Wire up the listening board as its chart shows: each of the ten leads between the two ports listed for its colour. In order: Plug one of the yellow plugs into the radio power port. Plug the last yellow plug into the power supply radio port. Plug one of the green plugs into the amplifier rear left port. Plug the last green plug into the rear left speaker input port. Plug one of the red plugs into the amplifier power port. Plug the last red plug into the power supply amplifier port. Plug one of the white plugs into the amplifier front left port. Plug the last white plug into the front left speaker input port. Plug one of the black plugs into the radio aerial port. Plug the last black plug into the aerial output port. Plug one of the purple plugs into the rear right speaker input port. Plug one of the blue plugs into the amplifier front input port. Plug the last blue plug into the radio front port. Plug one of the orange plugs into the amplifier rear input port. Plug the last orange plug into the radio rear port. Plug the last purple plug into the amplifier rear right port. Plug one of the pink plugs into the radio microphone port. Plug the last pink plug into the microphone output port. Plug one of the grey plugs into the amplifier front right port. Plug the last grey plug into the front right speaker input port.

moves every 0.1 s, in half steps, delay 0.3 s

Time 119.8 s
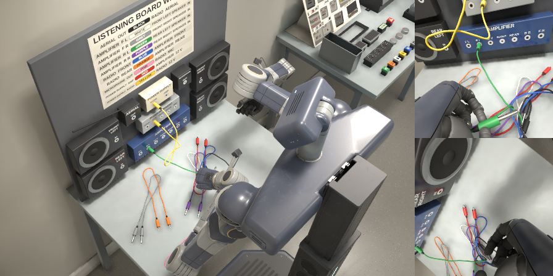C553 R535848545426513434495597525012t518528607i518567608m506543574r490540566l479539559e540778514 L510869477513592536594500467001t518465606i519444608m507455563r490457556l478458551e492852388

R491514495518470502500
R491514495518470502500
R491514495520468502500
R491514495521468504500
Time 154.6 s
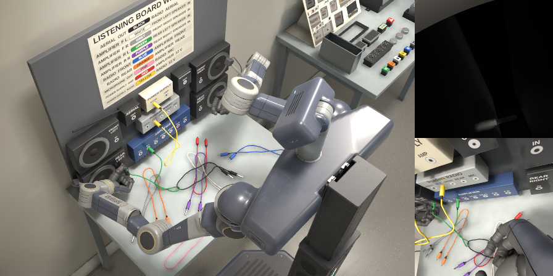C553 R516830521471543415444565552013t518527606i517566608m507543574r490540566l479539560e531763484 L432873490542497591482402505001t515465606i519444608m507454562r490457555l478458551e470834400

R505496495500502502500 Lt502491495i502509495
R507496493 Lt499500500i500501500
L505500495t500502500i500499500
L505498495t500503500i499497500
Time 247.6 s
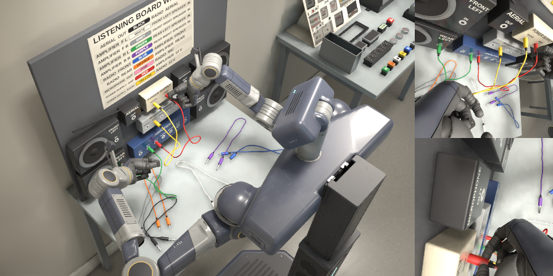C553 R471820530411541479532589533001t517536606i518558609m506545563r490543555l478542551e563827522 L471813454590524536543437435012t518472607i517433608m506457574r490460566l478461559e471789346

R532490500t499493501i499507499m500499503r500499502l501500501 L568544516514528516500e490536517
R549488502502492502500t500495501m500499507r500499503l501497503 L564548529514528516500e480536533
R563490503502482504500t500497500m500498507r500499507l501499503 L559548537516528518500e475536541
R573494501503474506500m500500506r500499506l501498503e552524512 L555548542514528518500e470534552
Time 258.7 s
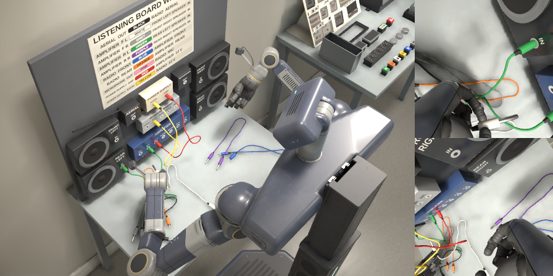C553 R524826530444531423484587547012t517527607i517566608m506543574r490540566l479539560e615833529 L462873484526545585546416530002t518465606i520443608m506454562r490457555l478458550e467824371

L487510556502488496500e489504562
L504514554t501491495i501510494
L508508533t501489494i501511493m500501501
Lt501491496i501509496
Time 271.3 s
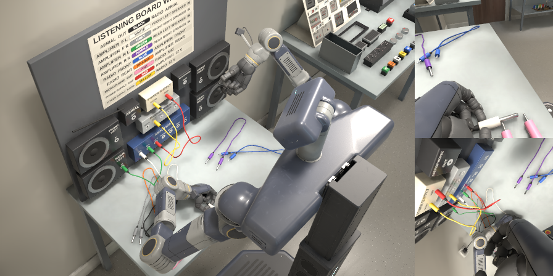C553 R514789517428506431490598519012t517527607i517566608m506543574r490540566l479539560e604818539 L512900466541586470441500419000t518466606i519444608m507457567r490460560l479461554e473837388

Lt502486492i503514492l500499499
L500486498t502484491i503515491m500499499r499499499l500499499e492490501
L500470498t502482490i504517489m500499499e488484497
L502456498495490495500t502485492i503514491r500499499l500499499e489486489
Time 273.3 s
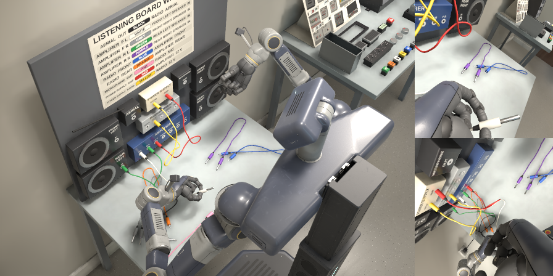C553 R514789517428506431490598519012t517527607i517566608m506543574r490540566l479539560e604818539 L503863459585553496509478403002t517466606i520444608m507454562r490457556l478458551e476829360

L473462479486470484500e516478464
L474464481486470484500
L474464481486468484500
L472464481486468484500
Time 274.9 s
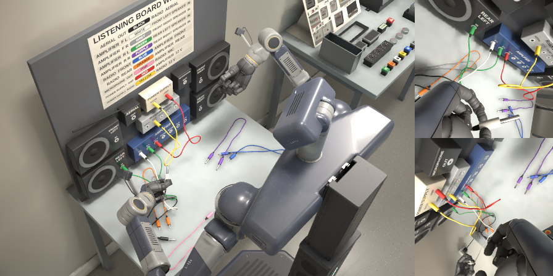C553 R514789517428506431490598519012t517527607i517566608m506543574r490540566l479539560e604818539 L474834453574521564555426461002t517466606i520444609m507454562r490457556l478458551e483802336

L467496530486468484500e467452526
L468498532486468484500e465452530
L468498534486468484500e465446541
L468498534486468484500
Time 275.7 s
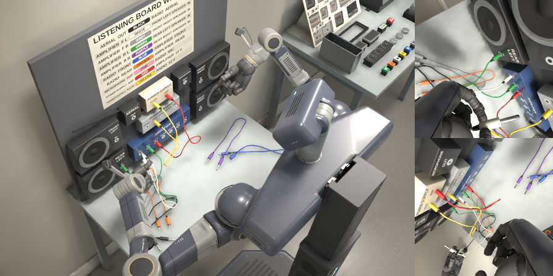C553 R514789517428506431490598519012t517527607i517566608m506543574r490540566l479539560e603818539 L457831467542523588541409504002t517466606i520444609m507454562r490457556l478458551e470781348

L464502537486470486500e472488554
L460506539491480489500e471522548
L459508541e473536546
L471506528e483522530
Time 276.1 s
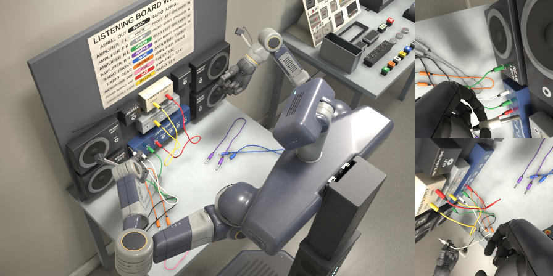C553 R514789517428506431490598519012t517527607i517566608m506543574r490540566l479539560e604818539 L448832475524528593527406522002t517466606i520444609m507454562r490457556l478458551e464772359

L491502509500498502500e494506515
L502498498i500509495m500500501
R504498498
hold
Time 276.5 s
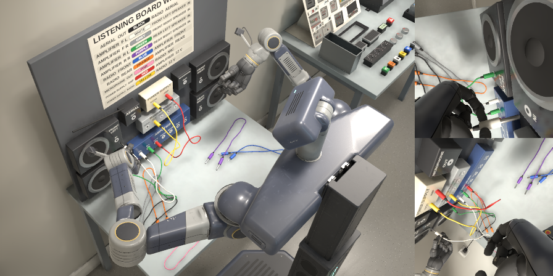C553 R514789517428506431491598519012t517527607i517566608m506543574r490540566l479539560e604818539 L440833482519530593522406526002t517466606i520444609m507454562r490457556l478458551e459776368

hold
hold
hold
hold
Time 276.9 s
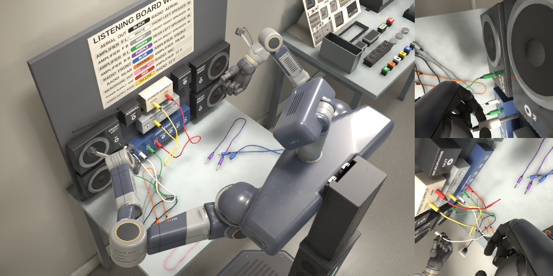C553 R514789517428506431490598519012t517527607i517566608m506543574r490540566l479539560e604818539 L441833482518530594523406526002t517466606i518444608m507454563r490457556l478458551e459776368

hold
hold
hold
hold
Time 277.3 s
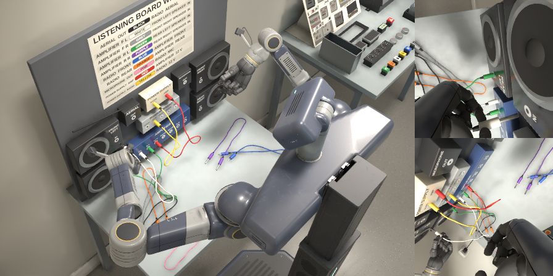C553 R514789517428506431490598519012t517527607i517566608m506543574r490540566l479539560e604818539 L441833482518530594523406526002t517466606i518444608m507454563r490457556l478458551e459776368

L502498500498502498500
L498498500492506499500
L494498503484510498500
L495498505481512496500
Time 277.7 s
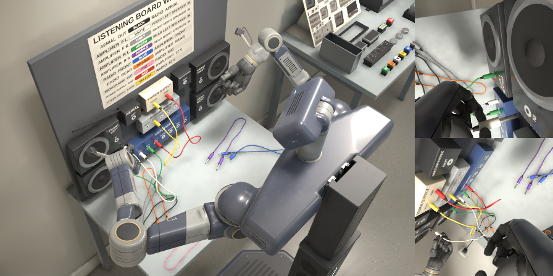C553 R514789517428506431490598519012t517527607i517566608m506543574r490540566l479539560e604818539 L441833482518530594523406526002t517466606i518444608m507454563r490457556l478458551e459776368

L495496507483512496500
L495496507490508499500
L495498507496502500500
L493500507
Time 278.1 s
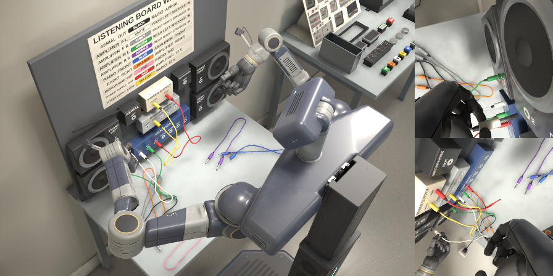C553 R514789517428506431490598519012t517527607i517566608m506543574r490540566l479539560e604818539 L439834482526540588522409535002t517466606i518444608m507454563r490457556l478458551e457775373

L489500509
L486498514
L484498518
L486498516
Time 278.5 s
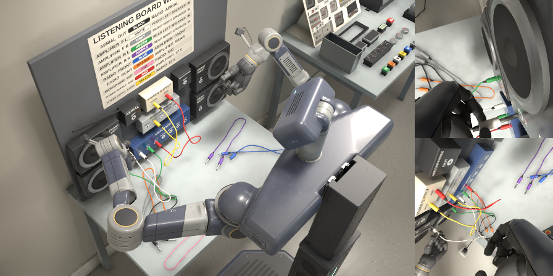C553 R514789517428506431490598519012t517527607i517566608m506543574r490540566l479539560e604818539 L438834484528543586523410537002t517466606i518444608m507454563r490457556l478458551e456775377

L486496514t501491496i502510494
L486496514t502489495i503512493
L486496514t502487494i503513492
L486494516t503486493i503515491
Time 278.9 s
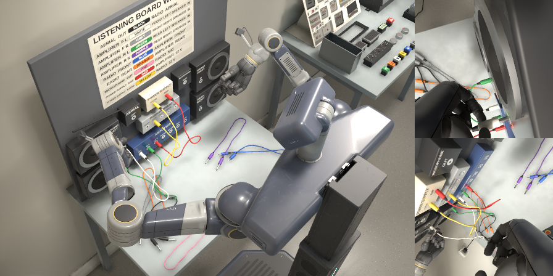C553 R514789517428506431490598519012t517527607i517566608m506543574r490540566l479539560e604818539 L434833487528543586523410537002t517466606i518444608m507454563r490457556l478458551e455776381

L484494516t504484492i503516489e498496518
L482494516t505483491i504518488
L484494516
hold
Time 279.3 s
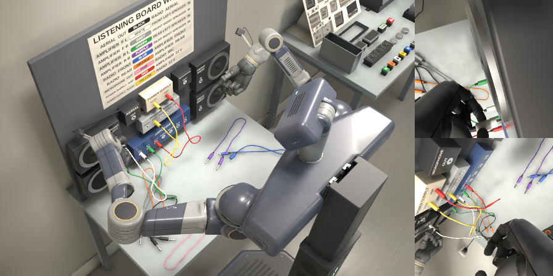C553 R515789517428506431490598519012t517527607i517566608m506543574r490540566l479539560e604818539 L433833489528543586522410538001t514465606i519444608m507454563r490457556l478458551e455777384

L493492507t506483491
hold
hold
hold
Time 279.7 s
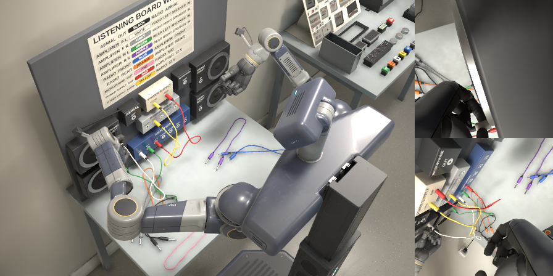C553 R514789517428506431490598519012t517527607i517566608m506543574r490540566l479539560e604818539 L431833490528543586522410538000t514465606i518444608m507454563r490457556l478458551e455777386

hold
hold
L496494502
L498496500
L502498498
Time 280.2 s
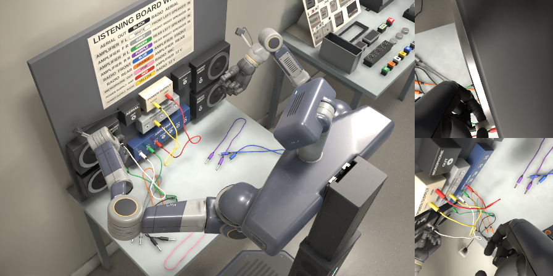C553 R514789517428506431490598519012t517527607i517566608m506543574r490540566l479539560e604818539 L431833490528543586522410538000t514465606i518444608m507454563r490457556l478458551e455777386

L505498495
hold
Lt505485492i504516489
Lt504489495i503512492m500500499
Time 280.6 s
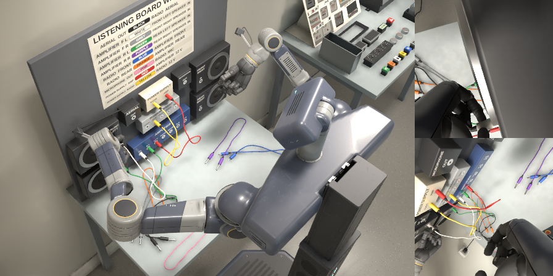C553 R514789517428506431490598519012t517527607i517566608m506543574r490540566l479539560e604818539 L432833490528543586523410537001t515465606i519444608m507454563r490457556l478458551e455777385

Lt504492497i502509495
hold
Lt503492496i502509494
R511506511500506498500 Lt501496498i500505497
R530518533498514496500 Lt499500500i499500500
R546528551498520496500 Lt500501500i500499500
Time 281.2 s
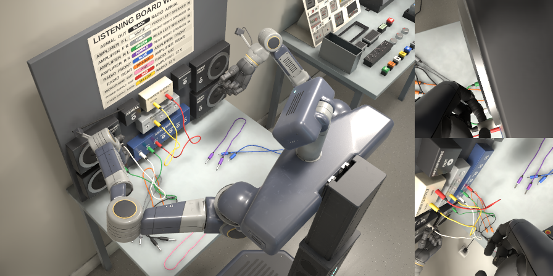C553 R514789517428506431490598519012t517527607i517566608m506543574r490540566l479539560e604818539 L432833490528543586523410537001t517466607i519444609m507454562r490457556l478458551e455776384

R553534558498524496500 Lt501503501i500498500
R554536562498526496500 L505498491t501504500i500497499
R552534562498524496500e560514477 L509494477t500507500i499491499m500501503r500501502l500501501
R551534558497524494500e566500480 L512494464500504502500t500504500m500502507r500503503l501503503
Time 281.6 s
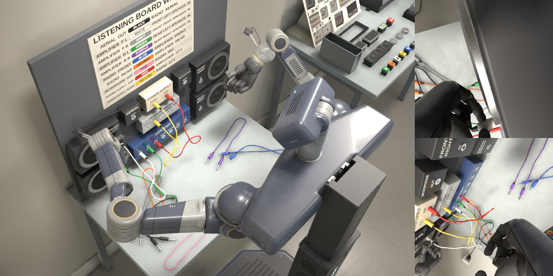C553 R521794526421507439495598518012t517527607i517566608m506543574r490540566l479539560e609821537 L432833490528543586523410537004t516467607i518442609m507454562r490457556l478458551e455776384

R549532555497524494500e552506480 L515496458503512506500t500502500i499495500m500501508r500501505l500501504
R535524540500518496500 L517500456507520509500m500501507r500501504l500501503
R516510518 L515506460510526513500t501499500m500500505l501501506
L516512464510530517500t501499499r500500502
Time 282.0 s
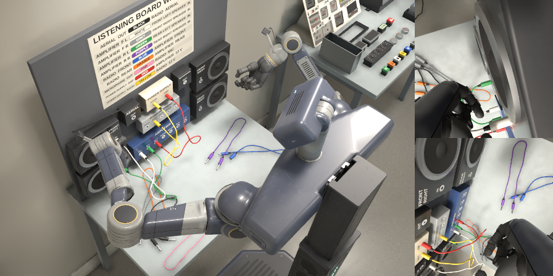C553 R531802540411509455502599516012t517527607i517566608m506543574r490540566l479539560e622825532 L434832484529543585525410537013t516473607i517434608m507456567r490459558l478460553e456776380

L516516464508532517500m500500502r500500502e510520465
L516516466510532517500r500500502e512522464
L516516468510532517500r500500502
L518518468510532517500r500500502
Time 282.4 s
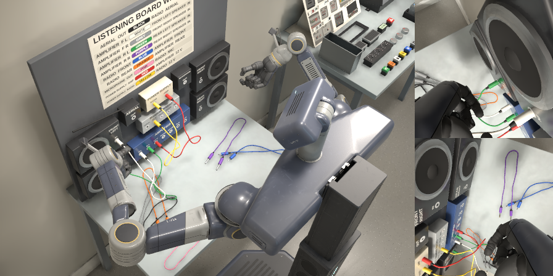C553 R534804545409510460504599516012t517527607i517566608m506543574r490540566l479539560e626827529 L438834476542541581541412524013t517472607i517433608m507456573r490459562l479461559e458780370

L517520470510532517500
L517522470510532517500r500501502
L517522470508532517500
L517522472508532517500
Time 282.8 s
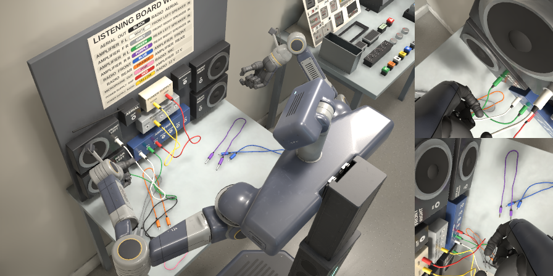C553 R534804545409510460504599516012t517527607i517566608m506543574r490540566l479539560e626827530 L442838469555542572555417506012t517472606i517433608m507457574r490459565l479461559e461785362

L517524472510532517500e512528484
L517524472510532515500
L517524474510532515500
R500500498 L517524474510532517500
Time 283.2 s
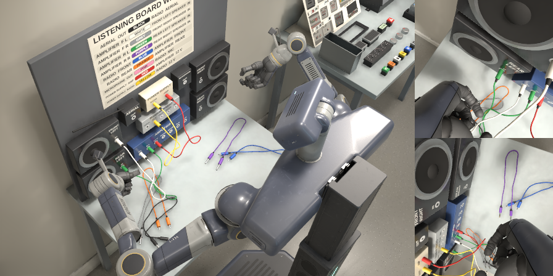C553 R534804545409510460504599516012t517527607i517566608m506543574r490540566l479539560e626826530 L445844462566545560565425485012t517472606i517433608m507457574r490460566l479461559e464793357

L517524474510532517500
L517524474508532517500
L517524474508532517500
L517526474510532517500e513524492
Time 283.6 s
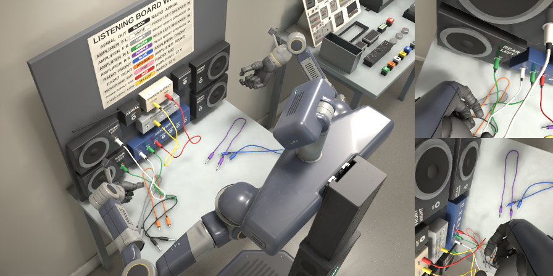C553 R534804544409510460504599516012t517527607i517566608m506543574r490540566l479539560e626826529 L449849456573549547567435464012t517472606i517433608m507457574r490460566l479461559e467800353

L517526474510532517500e513520492
L517524474510532517500e513520492
L517524474510532517500
L517526476510532517500
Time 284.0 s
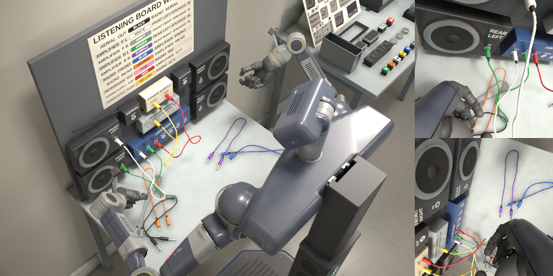C553 R534804544409510460504599516012t517527607i517566608m506543574r490540566l479539560e626826530 L453855450576556533563447444012t517472606i517433608m507457574r490460566l479461559e471806351

R502498500 L517526476508532517500
L517524476508532517500
L517524474510532517500
L517526474510532517500e510514497
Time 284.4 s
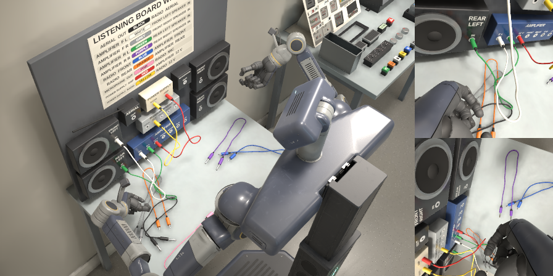C553 R534804544409510460504599516012t517527607i517566608m506543574r490540566l479539560e626826529 L456862444575564519553459426012t517472606i517433608m507457574r490460566l479461559e474811349

L517526476510532517500e508510497
L515526478510532517500
L515526476510532517500
L517528476510532517500
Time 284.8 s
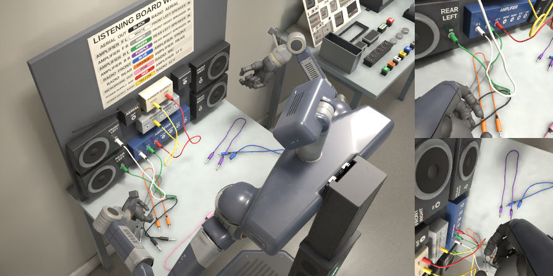C553 R534804545409510460504599516012t517527607i517566608m506543574r490540566l479539560e626826530 L460868437568574505536473411012t517472606i517433608m507457574r490460566l479461559e477816348

L515528476508532517500
L512528482508532517500
L507532487510532517500e499508508
L502538496510530515500
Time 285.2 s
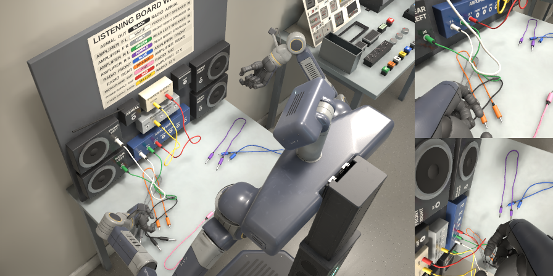C553 R534804545409510460504599516012t517527607i517566608m506543574r490540566l479539560e626826530 L462874433559581496518482403012t517472606i517433608m507457574r490460566l479461559e480819347

L496542502508526513500
L497536506505518509500
hold
L500502500
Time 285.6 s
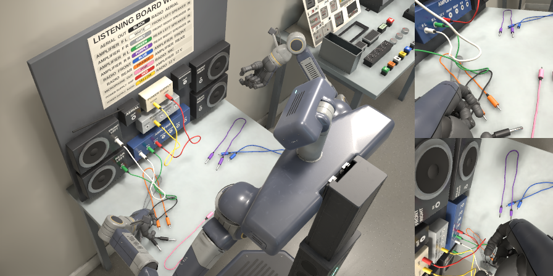C553 R534804545409510460504599516012t517527607i517566608m506543574r490540566l479539560e626826529 L463882431547588489497490401012t517472606i517433608m507457574r490460566l479461559e480821349

hold
hold
hold
L516520498500500496500
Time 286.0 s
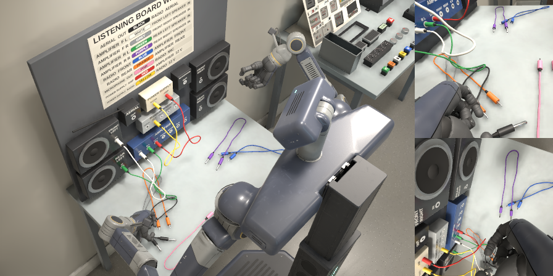C553 R534804545409510460504599516012t517527607i517566608m506543574r490540566l479539560e626826529 L462886431544589488492491401012t517472606i517433608m507457574r490460566l479461559e479823351

L532540496499500492500
L532546496499500492500
L522540495499500494500e505516507
L512532497
L506526499502500498500
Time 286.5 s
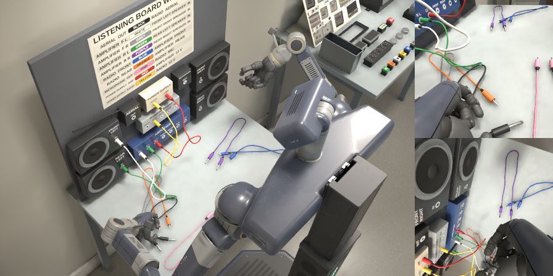C553 R534804545409510460504599516012t517527607i517566608m506543574r490540566l479539560e626826529 L466892431547587488492491401012t517472606i517433608m507457574r490460566l479461559e482827352

L502520500
L502514498
hold
L502504498
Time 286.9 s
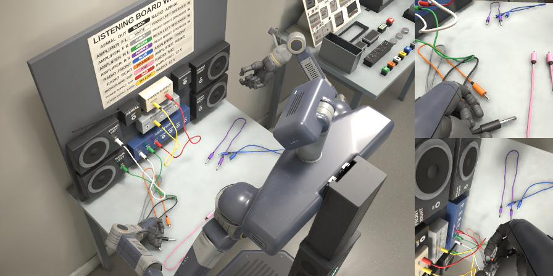C553 R534804545409510460504599516012t517527607i517566608m506543574r490540566l479539560e626826530 L468898431550586488491491401012t517472606i517433608m507457574r490460566l479461559e482829353

Lr499499500
hold
Lt500496501i501505500
Lr500500501
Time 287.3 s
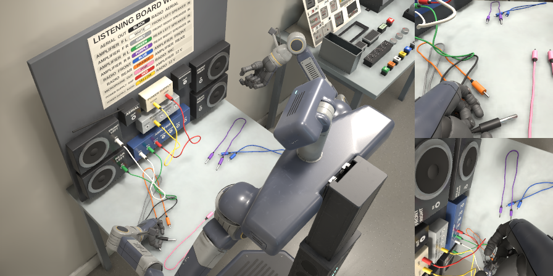C553 R534804545409510460504599516012t517527607i517566608m506543574r490540566l479539560e626826530 L468899431549586489491492401012t517472606i517433608m507457574r490460566l479461559e483830354

L502504498t500496500i501506500
Li501506500
Li500505500
Lt499498500i500506500
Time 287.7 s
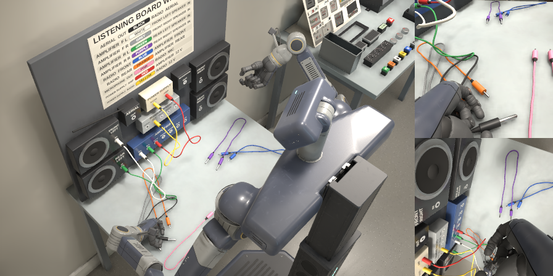C553 R534804545409510460504599516012t517527607i517566608m506543574r490540566l479539560e626826530 L468899431549586489491492401008t518470607i518437608m507457574r490460566l479461559e483830354

Lt499497500i500503500
Lt500494497i501507496m500500499r500500499l500499500
L502504498t501487493i503513492m500500497r500500497l500499498
Lt502482489i504518488l500500497
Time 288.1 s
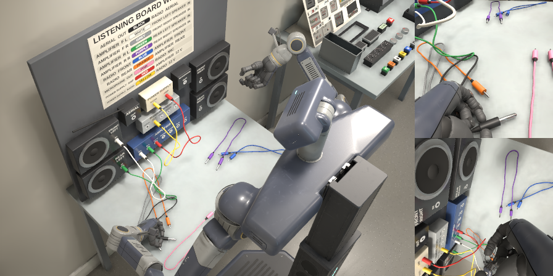C553 R534804545409510460504599516012t517527607i517566608m506543574r490540566l479539560e626826530 L468899431549586489491492401003t518468607i518443609m507457574r490460566l479461559e483830354

Lm500500497r500500497l500500497
Lt502482490m500500497r500500497
Lm500500497r500500497l501499498
Lt502482489m500500497r500500497l501499498
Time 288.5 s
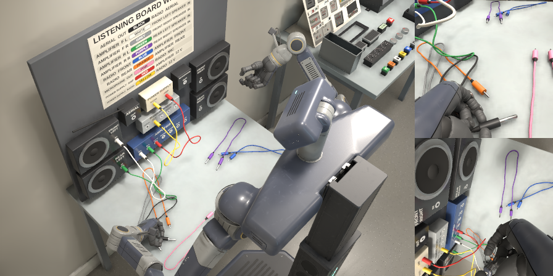C553 R534804545409510460504599516012t517527607i517566608m506543574r490540566l479539560e626826530 L468900431549586489491492401001t518466606i519444608m507457572r490460563l479461557e483830354

hold
Li504518487m500500497r500499497l500500498
hold
Lm500500497l500499498
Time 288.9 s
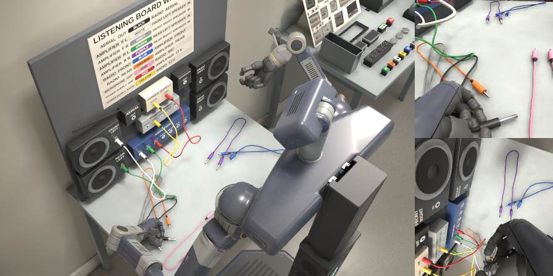C553 R534804545409510460504599516012t517527607i517566608m506543574r490540566l479539560e626826530 L468900431549586488491492401001t518466606i519444609m507457567r490460560l479460554e482830354

hold
L503500496m500499498r500499499
L512490497
L522476497
L533466504498492496500t501485492i503515490m500499499r499499499l500499499
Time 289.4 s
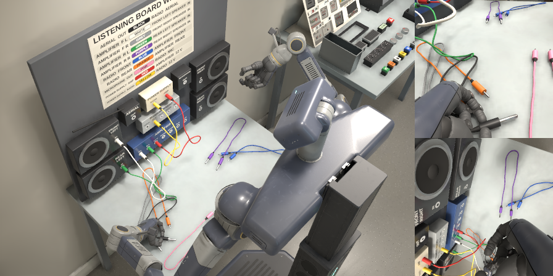C553 R534804545409510460504599516012t517527607i517566608m506543574r490540566l479539560e626826530 L468900431550586488491492401001t518466606i519444609m507456564r490459557l479459552e482830354

L537460510497484492500t501490495i502511494e515488474
L538462514497474490500t501491496i502510495
L536466516494468487500i502510494
L535470520494466487500t501490495i502511493
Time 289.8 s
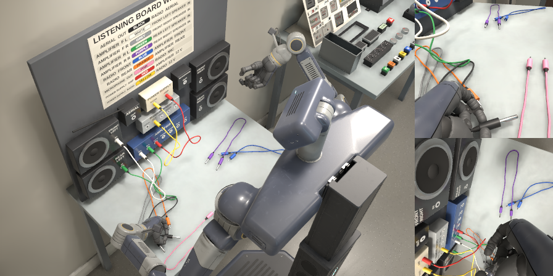C553 R534804545409510460504599516012t517527607i517566608m506543574r490540566l479539560e626826530 L474893432552585490497490401002t517466607i519444609m507455562r490458556l478458551e485829349

L533472522494466487500t501491495i501510494
L533472524494466487500t501489494i502512493m500500501
L535474524494466487500t501490495i502511494e516494484
L533474524494466487500t501491495i502510494
